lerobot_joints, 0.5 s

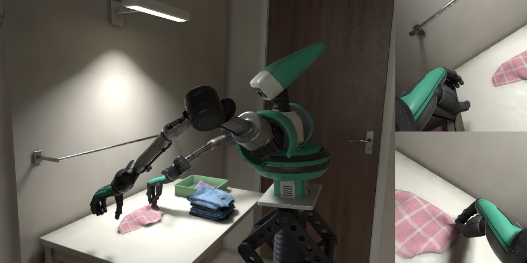R joints 82 16 -104 84 33 -60 97, 564 52 865, 12 15 -98, 99 -5 11, 0, tips 16 41 124, 22 51 126, 7 50 126, -12 47 122, -28 49 109. L joints -26 122 -6 104 -34 2 159, 515 397 947, 14 -15 -98, -99 7 -15, 44, tips 15 -17 125, 21 -76 125, 4 -76 125, -12 -77 122, -28 -79 109. Torso joints 294. Base. Camera -242 1321 1414, 42 -90 -15, -91 -42 1
{"right_j1.pos": 82.0, "right_j2.pos": 15.7, "right_j3.pos": -103.5, "right_j4.pos": 84.5, "right_j5.pos": 32.7, "right_j6.pos": -60.1, "right_j7.pos": 97.3, "right_grip.pos": 0, "right_thumb_x.pos": 16.1, "right_thumb_y.pos": 41.0, "right_thumb_z.pos": 124.1, "right_index_x.pos": 22.0, "right_index_y.pos": 51.4, "right_index_z.pos": 126.0, "right_middle_x.pos": 6.8, "right_middle_y.pos": 49.8, "right_middle_z.pos": 125.9, "right_ring_x.pos": -12.3, "right_ring_y.pos": 46.9, "right_ring_z.pos": 121.8, "right_little_x.pos": -27.9, "right_little_y.pos": 48.7, "right_little_z.pos": 109.2, "left_j1.pos": -26.3, "left_j2.pos": 122.0, "left_j3.pos": -6.0, "left_j4.pos": 103.5, "left_j5.pos": -34.2, "left_j6.pos": 1.8, "left_j7.pos": 158.6, "left_grip.pos": 46, "left_thumb_x.pos": 15.0, "left_thumb_y.pos": -17.1, "left_thumb_z.pos": 124.6, "left_index_x.pos": 20.8, "left_index_y.pos": -76.4, "left_index_z.pos": 125.2, "left_middle_x.pos": 3.8, "left_middle_y.pos": -76.0, "left_middle_z.pos": 125.0, "left_ring_x.pos": -12.3, "left_ring_y.pos": -76.9, "left_ring_z.pos": 121.5, "left_little_x.pos": -27.9, "left_little_y.pos": -79.0, "left_little_z.pos": 109.2, "t1.pos": 294.2, "forward.pos": 0.0, "left.pos": 0.0, "turn_left.pos": 0.0}

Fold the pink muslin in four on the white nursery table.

{"right_j1.pos": 81.9, "right_j2.pos": 15.7, "right_j3.pos": -103.5, "right_j4.pos": 84.3, "right_j5.pos": 32.7, "right_j6.pos": -59.9, "right_j7.pos": 97.2, "right_grip.pos": 0, "right_thumb_x.pos": 20.4, "right_thumb_y.pos": 78.5, "right_thumb_z.pos": 102.3, "right_index_x.pos": 18.7, "right_index_y.pos": 29.1, "right_index_z.pos": 114.5, "right_middle_x.pos": 4.8, "right_middle_y.pos": 37.9, "right_middle_z.pos": 119.4, "right_ring_x.pos": -12.3, "right_ring_y.pos": 47.1, "right_ring_z.pos": 121.8, "right_little_x.pos": -27.9, "right_little_y.pos": 49.4, "right_little_z.pos": 109.1, "left_j1.pos": -29.5, "left_j2.pos": 123.6, "left_j3.pos": -3.2, "left_j4.pos": 103.0, "left_j5.pos": -33.6, "left_j6.pos": 2.0, "left_j7.pos": 158.6, "left_grip.pos": 31, "left_thumb_x.pos": 15.0, "left_thumb_y.pos": -22.9, "left_thumb_z.pos": 123.6, "left_index_x.pos": 20.7, "left_index_y.pos": -69.9, "left_index_z.pos": 125.2, "left_middle_x.pos": 3.8, "left_middle_y.pos": -70.6, "left_middle_z.pos": 125.0, "left_ring_x.pos": -12.3, "left_ring_y.pos": -70.3, "left_ring_z.pos": 121.5, "left_little_x.pos": -27.8, "left_little_y.pos": -72.4, "left_little_z.pos": 109.2, "t1.pos": 294.2, "forward.pos": 0.0, "left.pos": 0.0, "turn_left.pos": 0.0}
